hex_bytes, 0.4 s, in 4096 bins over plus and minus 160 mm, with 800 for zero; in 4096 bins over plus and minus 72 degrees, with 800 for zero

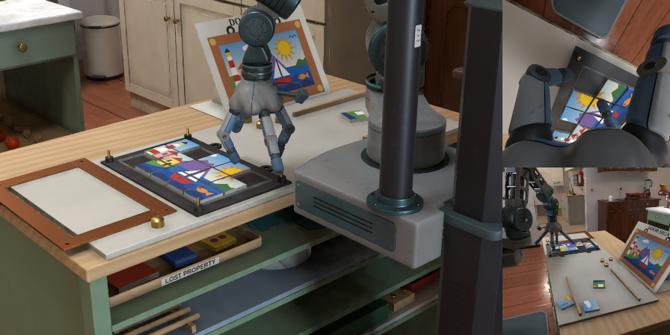R -1 618 1565, -2 100 -2, -94 -3 -34, 69, tips 0 -44 158, 124 0 138, 0 43 158, -124 0 139. Base. Camera 1493, -1 38 92, 100 2 0

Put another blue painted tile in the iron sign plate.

62B2C57DF80E7F3B8492F800800800800800800800800800800800800800800800
